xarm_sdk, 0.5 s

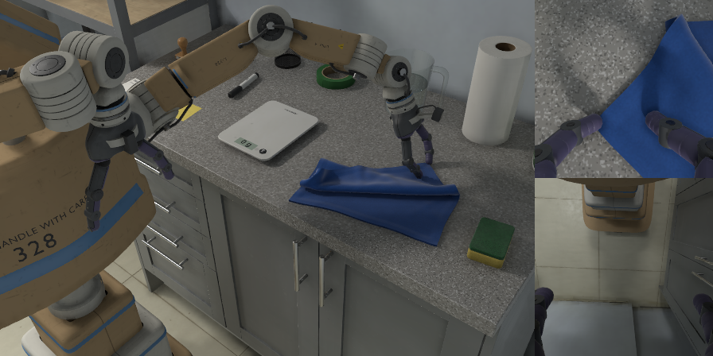R 279 53 1168, 0 0 -100, 0 100 0, 126, tips 0 -74 146, 0 74 147. L 472 671 927, 43 4 -90, 11 -99 0, 40, tips 0 28 146, 0 -28 146. Camera 885 -277 1726, -53 56 -64, 75 65 -6
right.set_servo_cartesian([278.6, 53.3, 1167.5, -180.0, -0.2, -180.0])
right.set_gripper_position(850)
right.move_thumb(0.0, -74.4, 146.1)
right.move_index(0.0, 73.6, 146.7)
left.set_servo_cartesian([472.3, 671.1, 927.0, 179.8, -25.3, 6.3])
left.set_gripper_position(268)
left.move_thumb(0.0, 28.4, 146.0)
left.move_index(0.0, -27.9, 146.4)

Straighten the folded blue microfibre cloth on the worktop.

right.set_servo_cartesian([278.7, 53.6, 1167.4, -179.9, -0.2, -180.0])
left.set_servo_cartesian([472.0, 671.1, 922.7, 179.7, -25.1, 6.4])
left.set_gripper_position(176)
left.move_thumb(0.0, 20.3, 146.0)
left.move_index(0.0, -21.3, 146.3)
